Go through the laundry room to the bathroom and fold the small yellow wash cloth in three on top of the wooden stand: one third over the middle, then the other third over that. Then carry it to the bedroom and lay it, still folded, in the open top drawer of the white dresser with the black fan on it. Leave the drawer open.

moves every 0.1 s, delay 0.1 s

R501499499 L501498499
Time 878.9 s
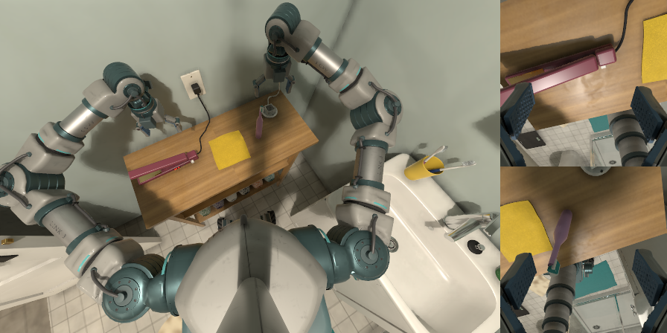C569 R518627368500600500599500514096e582599326 L427638336500600500599500514096e374602278 E492569

R501496499 L501495499
R501489498e497493500 L501489499e503501503
R501480498e496485498 L501481498e504498504
R501473497501500500500e495479498 L501474498501500500500e505493504
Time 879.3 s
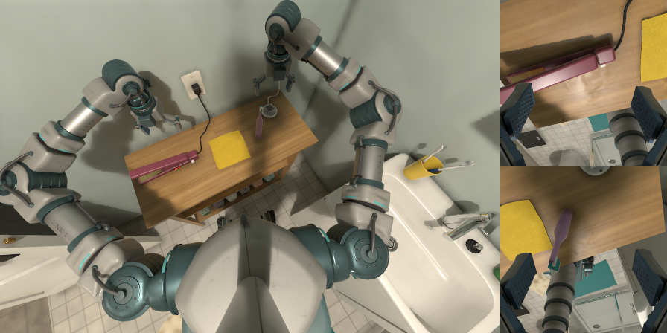C569 R518626369500600500599500514096e581600326 L427637337500600500599500514096e374604279 E492569

R501474497e495480498 L501474498e506490504
R501476499e495479498 L501476499e505487503
R501478500e496479498 L501477500e505486503
R501478500e496480499 L501478499e505485503
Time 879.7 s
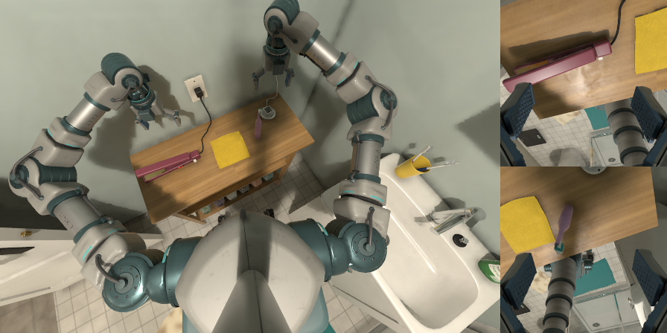C569 R518624373500600501599500514096e580600330 L426636342501600500599499514096e375608285 E492569

R501477499e496479499 L501477499e505484503
R501477499e496478499 L501476499500500501500e505483503
R501480499e497480499 L501480499e504485503
R501486499e497485500 L501486499e503490502
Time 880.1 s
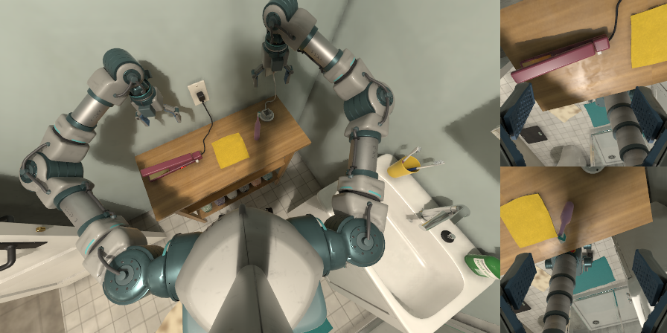C569 R517625377500600501599500514096e578600333 L426636346500600500599500514096e376611289 E492569

Re498493500 Le503497502
R500498499
hold
hold
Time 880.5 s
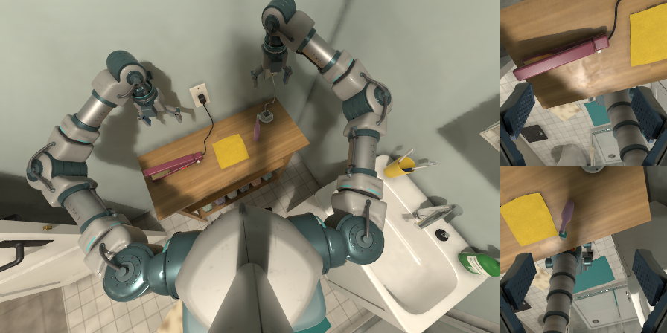C569 R517627378500600501599500514096e578600334 L426638347500600500599500514096e376612290 E492569

hold
L512504498500497500500e504496505
L524513497500493500500e505492506
L533519496500491500500e507488508
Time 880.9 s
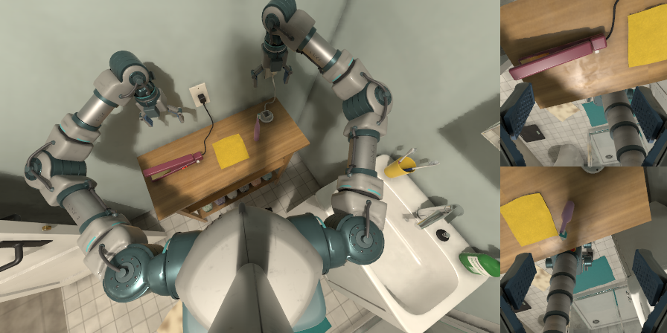C569 R517626378500600501599500514096e578599333 L429639346500600500599500517096e377611290 E492569

L537521495500490499500e512489512
L539523494500489499500e516499516
L540522494500489500500
R501500499499500500500 L540525494500489500500
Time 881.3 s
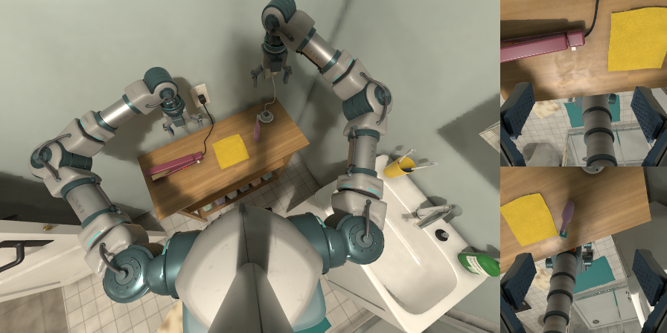C569 R517627378500600501599500514096e578600334 L444650345500600500595501532096e381608295 E492569

R501498500 L539523496501489499500
L539523495500489499500
L539523494500489499500
L539523494501489499500
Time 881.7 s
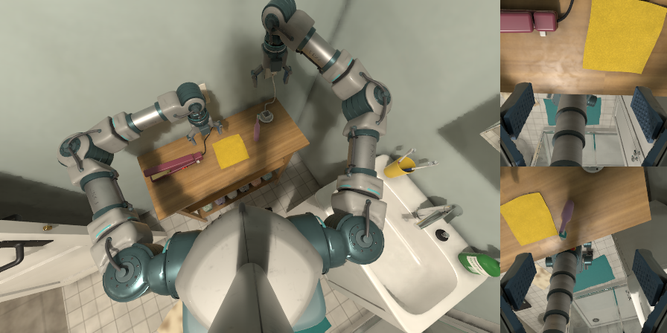C569 R517627378500600500599500514096e578600333 L461661343500600499588501548096e390613303 E492569

L539524495501489500500
L538523495500489500500
L538523495500490499500
L537522495501490499500
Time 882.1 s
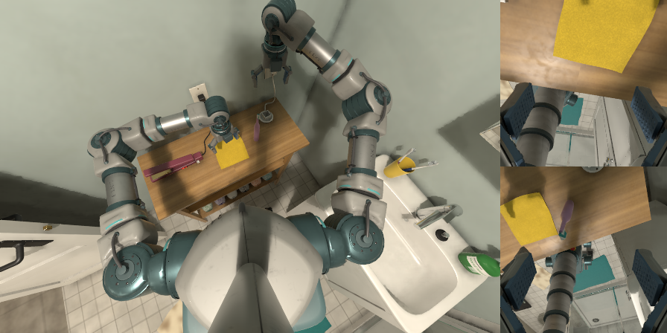C569 R517627378500600500599500514096e578600333 L477672341500600499579501562096e402619310 E492569

L534521495501490500500
L527516496500492500500
L518510497500495499500
L509504498
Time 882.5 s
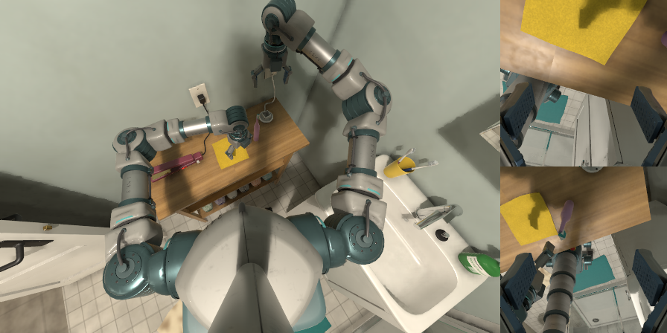C569 R517627378500600500599500514096e577600333 L490680340499600499570501571096e413625314 E492569

L502501498
hold
hold
hold
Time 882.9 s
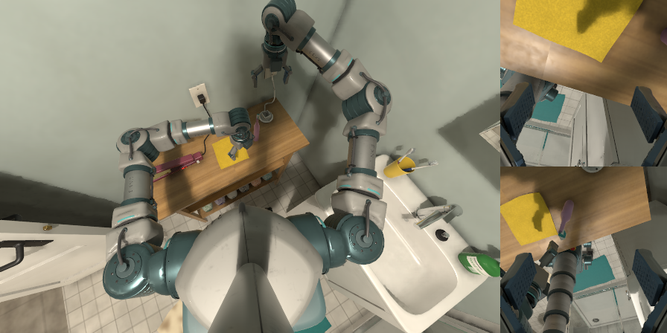C569 R517627378500600500599500514096e577600333 L492681339500600499569500572096e415626315 E492569

hold
L499497498
L498496498
L498497498
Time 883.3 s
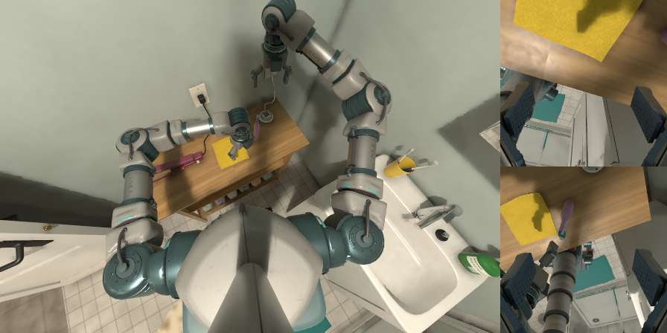C569 R517627378500600500599500514096e577600333 L492681339500600499569500572096e415626314 E492569

hold
hold
L490502506500490500490
L480505514500480500479
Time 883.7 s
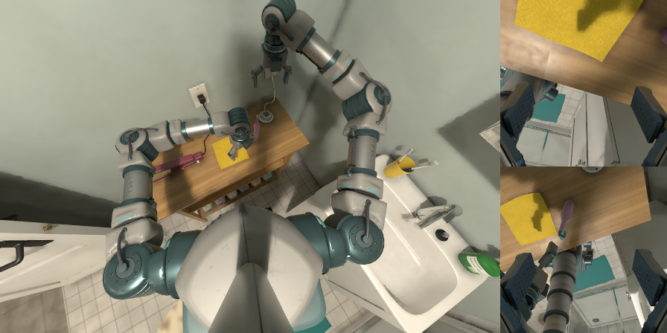C569 R517627378500600500599500514096e577600333 L490681340500600499565500576095e414626314 E492569

L473507518500475500500
L472507520501474500478
L473508521501473500500
L475509521500472500487
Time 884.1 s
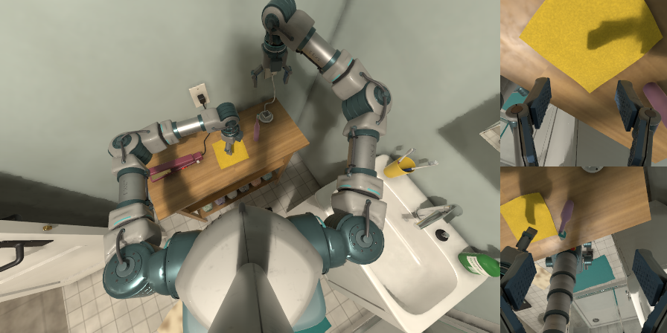C569 R517627378500600500599500514096e577600333 L481684348500600500537500593063e409628312 E492569

L479511521499472500500
L483512522499473500491
L487514522499473500500
L491515522498473500493
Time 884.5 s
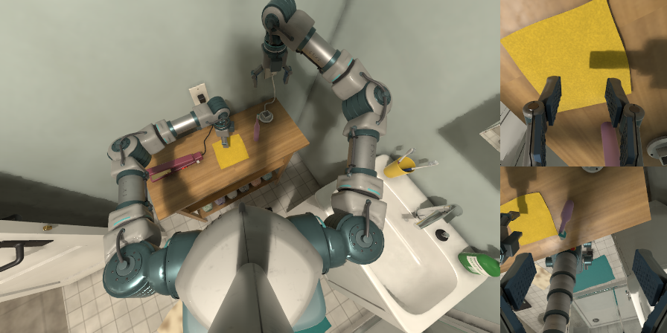C569 R517627378500600500599500514096e577600333 L472690358501600498496503600046e407630310 E492569

L493516520498473500500
R500499498 L495517517499476500500
L497519511500486500500
L499520505
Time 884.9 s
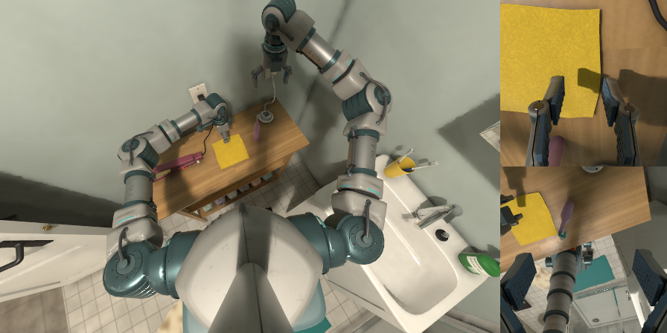C569 R517627378500600500599500514096e578600333 L470698366502600494460506592040e412634311 E492569

L500520501
L500519499501500500500
L499511499
hold
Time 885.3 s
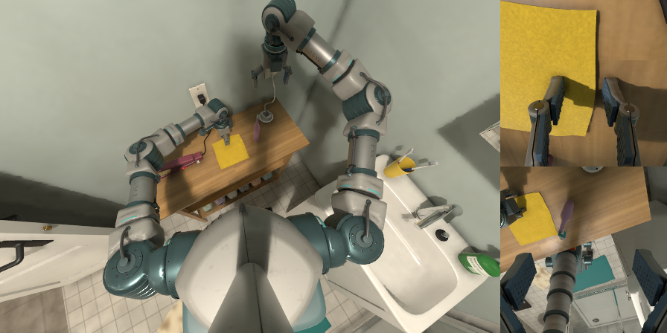C569 R517627378500600500599500514096e578600333 L470706368503600495459506591040e414638311 E492569

hold
hold
L500503497500500500490
L501503494500500500480
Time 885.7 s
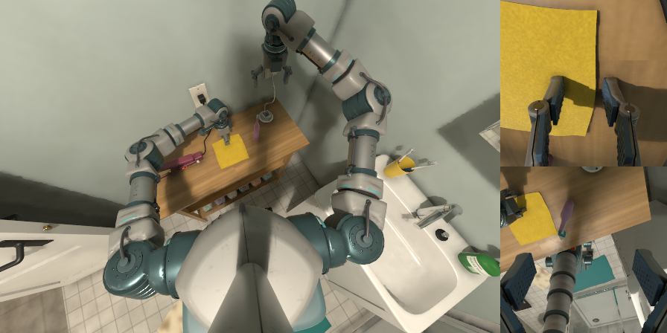C569 R517627379500600500599500514096e577600334 L470706368503600495459506591040e414639311 E492569

L502503492
L502504493501500501490
L501504493501500501490
L501504492500500500490
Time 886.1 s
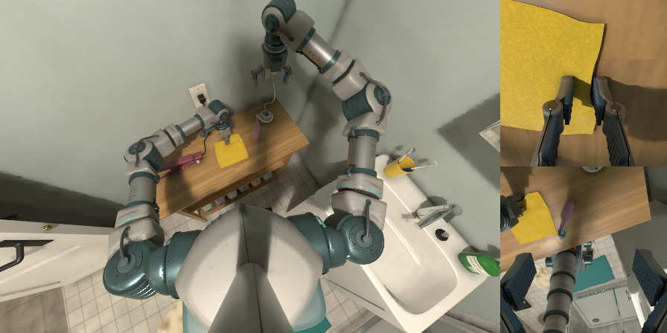C569 R517627379500600500599500514096e577600334 L471706366502600495459505591018e414639311 E492569

L501504492500500500494
L501504493500501501495
L500504494
L500503495
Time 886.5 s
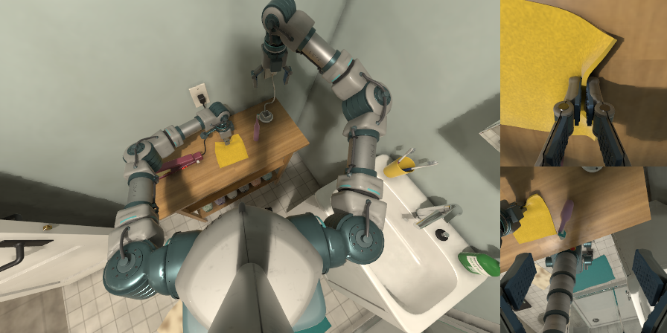C569 R517627379500600500599500514096e577600334 L472706364502600496459505591004e413639311 E492569

L500495495499500500500
L501486494
L501479494
L501477495
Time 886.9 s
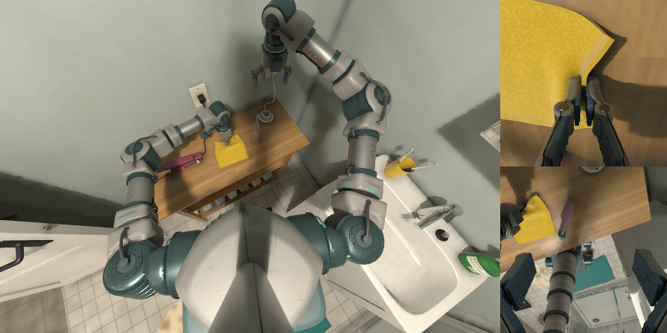C569 R517627378500600500599500514096e577600333 L472702362502600495459506591003e412638310 E492569

L501485496
L500494498
hold
hold
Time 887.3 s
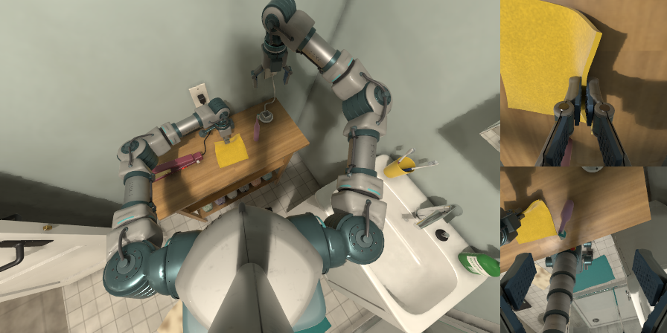C569 R517627378500600500599500514096e578600333 L472698361502600495459506591003e411635311 E492569

L501496497507500503500
L502494495513500506500
L502493493516500507500
L502492494516500507500
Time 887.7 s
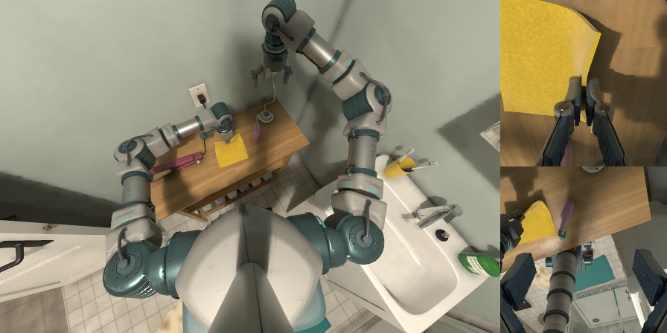C569 R517627378500600500599500514096e578600333 L473697360496600507459492591003e409634310 E492569

L502494494516500507500
L503495493516500507500
L504497491516500507500
L505498488516500508500
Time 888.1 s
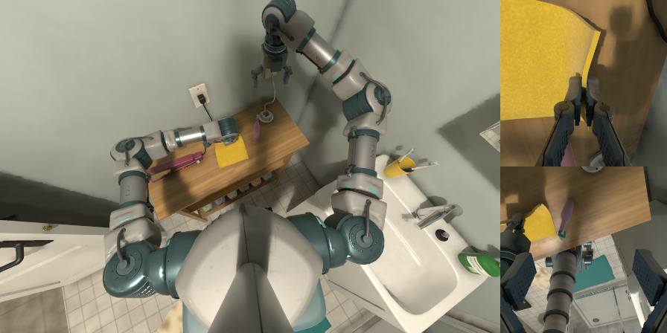C569 R517627378500600500599500514096e578600333 L474695358486594531461466586003e407633310 E492569

L506502485516500508500e510502504
L507505483515500507500
L507507483512500505500
L507509483509500504500
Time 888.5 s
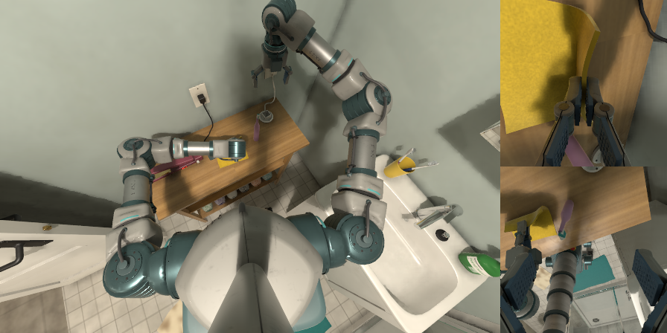C569 R517627378500600500599500514096e577600333 L477696352477583551466444575003e411634311 E492569

L505512485
L505513487501500501513
L502508492
hold
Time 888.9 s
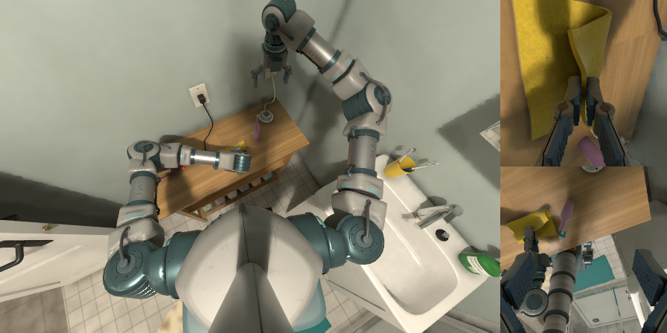C569 R517627378500600500599500514096e577600333 L479702346474579556467439572008e415638311 E492569

hold
L500497498
L503492493e503491504
L506487488500500499508e506484507
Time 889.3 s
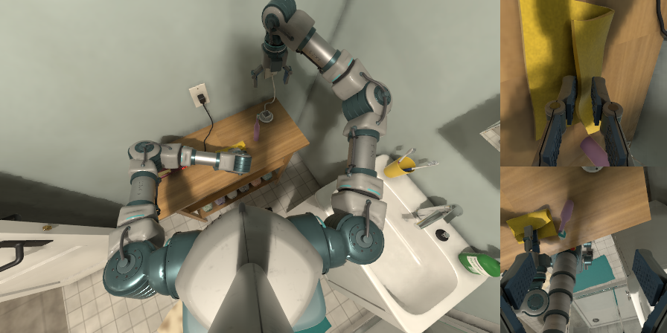C569 R517627378500600500599500514096e577600333 L479701346474579556467439572016e415639311 E492569

L508485487497501498500e503486505
L509486490494501496518e498491502
L509486494490500493500
L509487497488500491521
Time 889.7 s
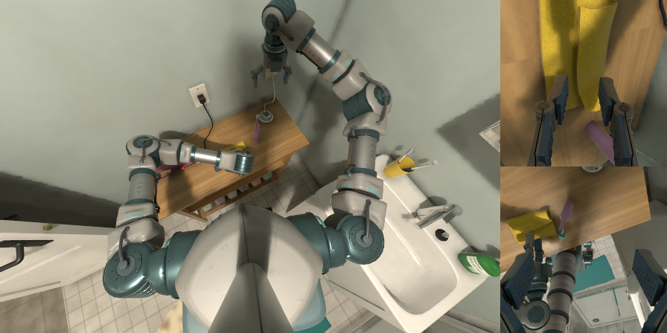C569 R517627378500600500599500514096e577600334 L483696341479583551466445576038e416634313 E492569

L509488498487501490500
L510488498486501490521
L510487498486501490500
L511487498487501490521
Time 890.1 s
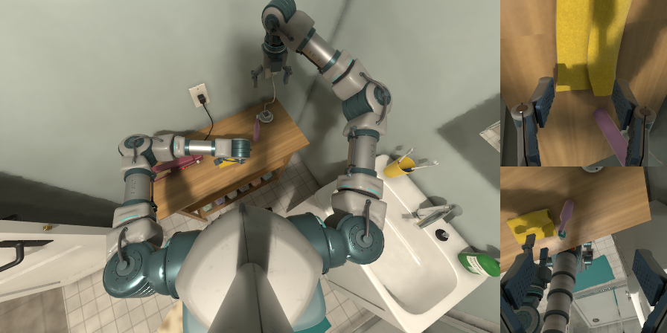C569 R517627378500600500599500514096e577600334 L488691341492594533460466585067e413632313 E492569

L510487498487501490500
L510487498487501490521
L510487498488501490500
L509488498489501491500
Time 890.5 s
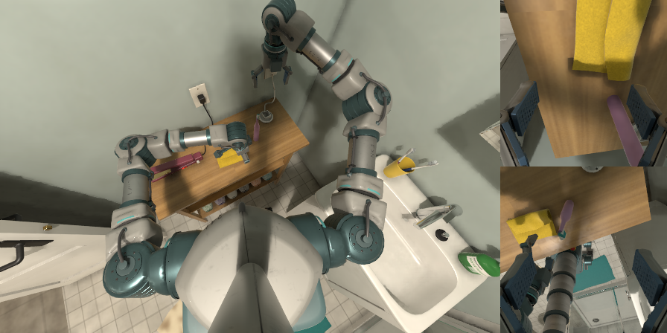C569 R517627378500600500599500514096e577600333 L492686340506599514458490590095e411631312 E492569

L505491499493501495500
L502496499497501498500
hold
hold
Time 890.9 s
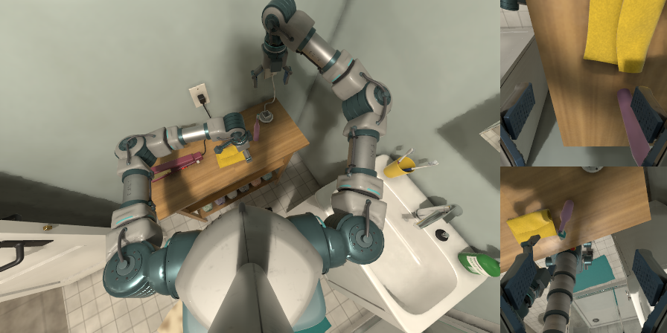C569 R517627378500600500599500514096e577600333 L495684340513599505459501591096e411632312 E492569

L492506497501500503483
L484515495501501506460
L477522493500502508460
L475526492500503509460
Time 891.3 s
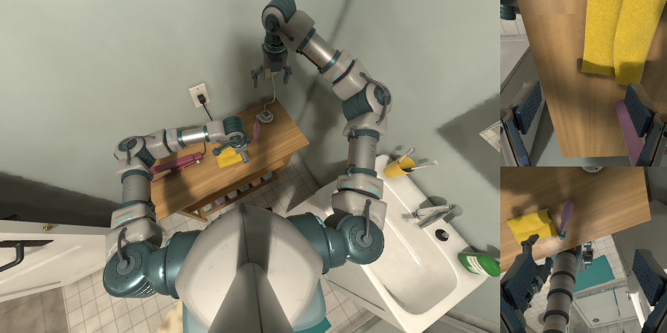C569 R517627378500600500599500514096e577600333 L490688339507600506460498592076e410633311 E492569

L479525493501502508473
L486522495501501505500
L493519497
L497518498500500501500
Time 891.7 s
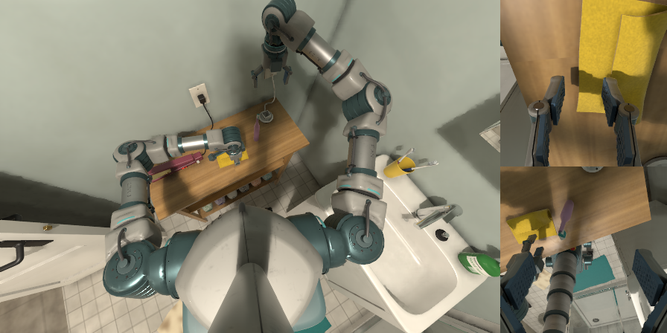C569 R517627378500600500599500514096e578600334 L483699337498600506463493593040e408636309 E492569

L499517499
L499515499
L499509499
hold
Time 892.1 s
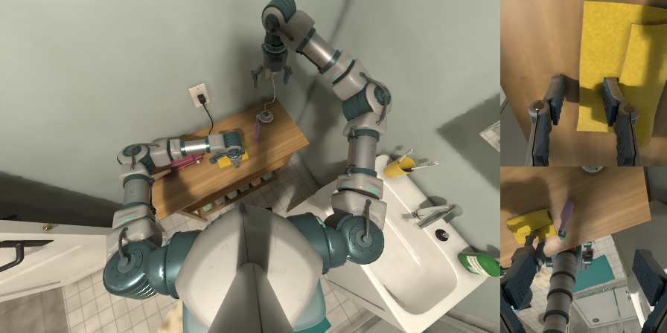C569 R517627378500600500599500514096e577600334 L483706337497600506463493593040e408639308 E492569

hold
hold
L499502501500500500490
L498502503500500500480
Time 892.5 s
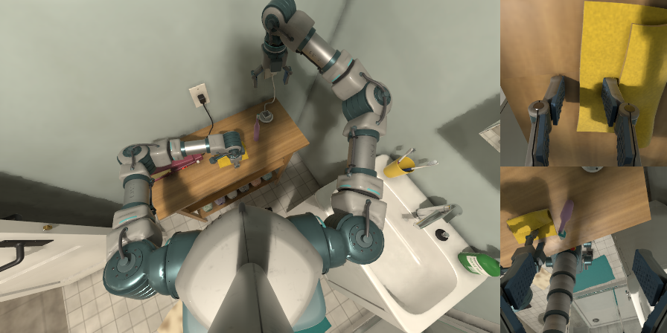C569 R517627379500600500599500514096e577600334 L483706337497600506463493593040e408640309 E492569

L497502505
L497502505500500500481
L497502505
L497502505500500500492
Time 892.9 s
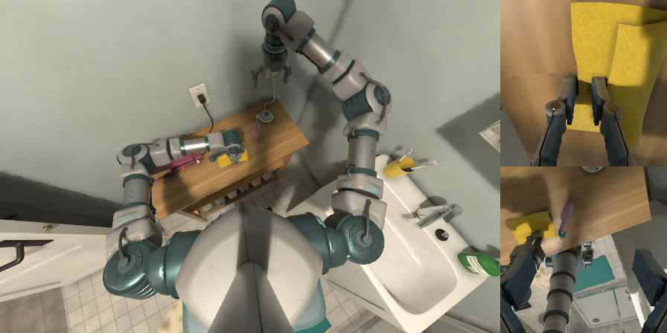C569 R517627379500600500599500514096e577600334 L482706340497600506463493593014e408639309 E492569

L496503505500500500493
L496503505500500500495
hold
L498503502
